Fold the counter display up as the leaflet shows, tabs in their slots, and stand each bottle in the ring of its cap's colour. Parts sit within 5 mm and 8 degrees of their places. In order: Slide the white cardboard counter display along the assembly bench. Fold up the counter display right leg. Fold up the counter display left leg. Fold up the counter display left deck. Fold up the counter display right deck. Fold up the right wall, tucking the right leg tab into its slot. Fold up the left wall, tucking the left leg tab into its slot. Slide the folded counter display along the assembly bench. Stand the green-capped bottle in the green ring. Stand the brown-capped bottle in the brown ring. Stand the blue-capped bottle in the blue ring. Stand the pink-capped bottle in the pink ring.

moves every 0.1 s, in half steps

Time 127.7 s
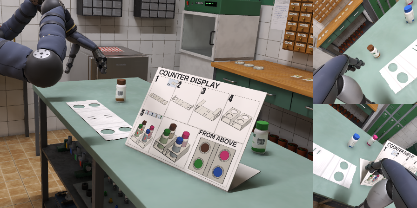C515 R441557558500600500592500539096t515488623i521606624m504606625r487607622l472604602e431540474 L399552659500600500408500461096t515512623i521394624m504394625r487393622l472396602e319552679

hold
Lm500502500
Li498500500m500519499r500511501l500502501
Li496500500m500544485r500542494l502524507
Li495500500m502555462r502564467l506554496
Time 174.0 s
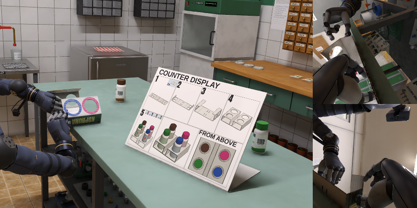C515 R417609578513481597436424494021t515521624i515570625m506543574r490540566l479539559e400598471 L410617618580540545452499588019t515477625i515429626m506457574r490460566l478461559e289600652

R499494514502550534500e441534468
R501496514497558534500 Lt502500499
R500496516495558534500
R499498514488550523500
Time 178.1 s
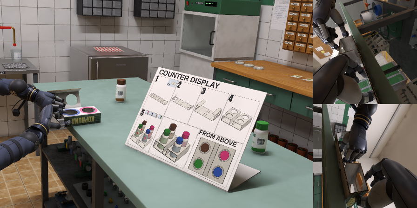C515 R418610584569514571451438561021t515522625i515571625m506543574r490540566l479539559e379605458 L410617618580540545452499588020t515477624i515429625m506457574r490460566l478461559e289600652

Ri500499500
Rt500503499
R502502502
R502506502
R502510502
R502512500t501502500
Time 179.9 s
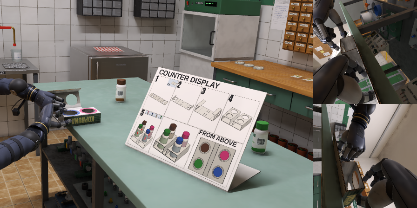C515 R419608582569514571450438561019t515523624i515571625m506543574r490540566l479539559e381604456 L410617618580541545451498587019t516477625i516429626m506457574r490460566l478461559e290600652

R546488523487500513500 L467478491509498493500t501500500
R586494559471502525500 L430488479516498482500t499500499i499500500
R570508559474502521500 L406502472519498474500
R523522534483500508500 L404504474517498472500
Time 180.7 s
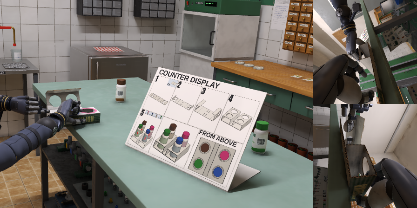C515 R431611592567534566458444571020t515523624i515573626m506543574r490540566l479539559e387606467 L389616614587515546451526583019t515477624i515429626m506457574r490460566l478461559e257608626

L492518517451498467500
L492516515451498467500
Ri501497499 L494516516451498467500
L498516516453498467500e522520446
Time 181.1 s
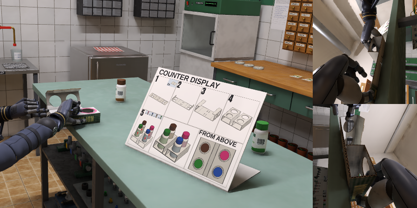C515 R431611592567534566458444571020t515523624i515573625m506543574r490540566l479539559e387606467 L387619617590510542462565566019t515477624i515429626m506457574r490460566l478461559e256613607

Ri501496499 L525512527
L557506536500498498500
L554502526527498513500
Ri501496500 L525500507546498525500
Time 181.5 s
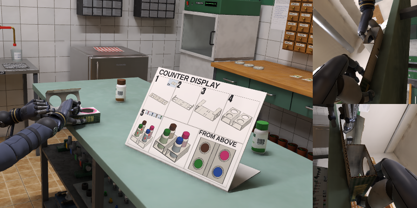C515 R431611592567534566458444571020t515523624i515572625m506543574r490540566l479539559e387606467 L396620623590508543462565566019t515477624i515429626m506457574r490460566l478461559e265616610

Ri501496500 L505496494557498532500
Ri501495500 L501494494559498534500
L503490494559498536500
L505488494557500536500
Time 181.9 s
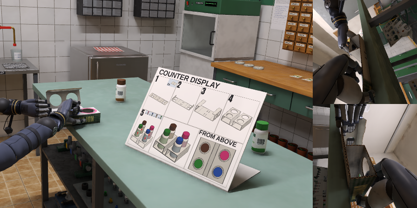C515 R431611592567534566458444571020t515523624i515571625m506543574r490540566l479539559e387606467 L396619622586510549450515585020t517478625i515429625m506457574r490460566l478461559e264611625

R500506500 L507486493557500536500
L507486489557500536500t497499500
L510486485555500536500t495499500e577452594
L512488481553500536500t494499499i501498500e584470561
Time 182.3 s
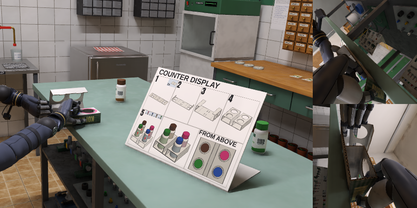C515 R431611592567534566458444571020t515522624i515571625m506543574r490540566l479539559e387606467 L398615620583510554451468581018t520478625i515432625m506457574r490460566l478461559e275600648

L510494483536502526500t492500499i501497500
L507500491515502514500t492499499i501495500
Lt491499500
Li501493501
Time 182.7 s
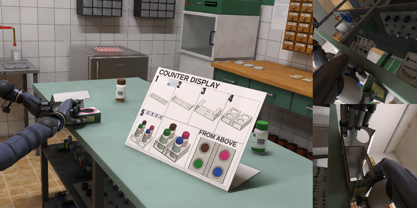C515 R431610592567534566458444571020t514522624i515570625m506543574r490540566l479539559e387606467 L398614619583511555455455577019t516478625i515433624m506457574r490460566l478461559e283598653

Rt501502501 Lt492498499i500493501
Li500492501
Rt501502500 Li501492501
Li501491501
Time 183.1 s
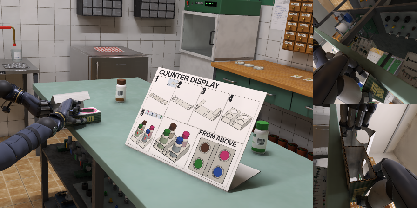C515 R431610592567534566458444571020t514522625i515571625m506543574r490540566l479539559e387606467 L398614619583511555455455577019t514478624i515431625m506457574r490460566l478461559e283598653

Ri501497500
L502502500485500488500i500491501
Rt501502500 L497496508464500476500t496498500
Ri502497499 L495498508466500478500
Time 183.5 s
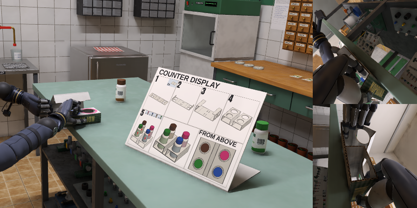C515 R431611592567534566458444571020t515522625i515571626m506543574r490540566l479539559e387606467 L398614619584512554452468582021t510477624i515424626m506457574r490460566l478461559e278598651

L498498504483500488500t502500500i500501500
L500500502496500496500t504501501i499505500
Lt505501500i500506499
Rt501501499
